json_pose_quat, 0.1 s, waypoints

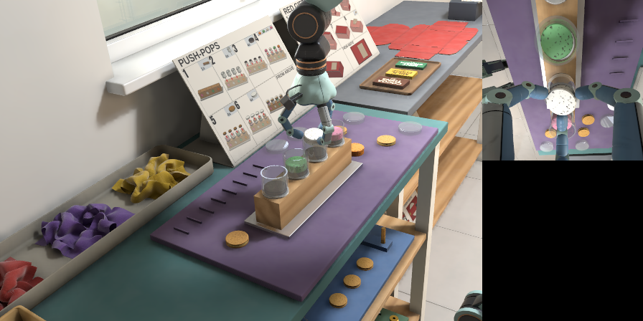R 409 104 132, 0 0 -100, 83 -55 0, 45, tips 0 -32 134, 27 14 133, -25 14 132. Base. Camera -99 985 651, 55 -68 -48, -81 -58 -10
{"arm": {"position": [0.409, 0.104, 0.132], "rotation": [0.002, -0.881, -0.473, -0.002], "gripper": 0.045, "thumb": [0.000, -0.032, 0.134], "index": [0.027, 0.014, 0.133], "middle": [-0.025, 0.014, 0.132]}, "base": [0.000, 0.000, 0.000]}

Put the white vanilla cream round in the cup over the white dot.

{"arm": {"rotation": [-0.001, -0.883, -0.469, 0.001], "gripper": 0.059, "thumb": [0.000, -0.039, 0.138], "index": [0.033, 0.018, 0.137], "middle": [-0.031, 0.018, 0.137]}}
